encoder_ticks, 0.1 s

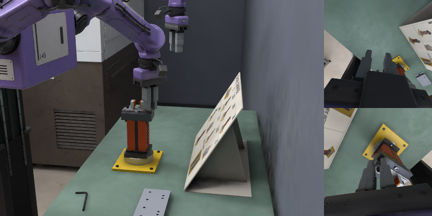R joints 121 7 53 95 104 69 86, 461 6 203, 0 0 -100, -60 -80 0, 14. L joints 147 65 40 109 78 106 -134, 459 338 331, 0 0 -100, 72 -69 0, 28. Torso joints 823. Base. Camera 838 -1147 593, -27 91 -31, 96 28 0
3422,2130,2646,3132,3227,2835,3026,14,3721,2788,2506,3288,2932,3255,527,28,823,0,0,2048

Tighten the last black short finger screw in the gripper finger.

3406,2130,2661,3121,3207,2852,2788,14,3721,2788,2506,3288,2933,3254,527,28,823,0,0,2048
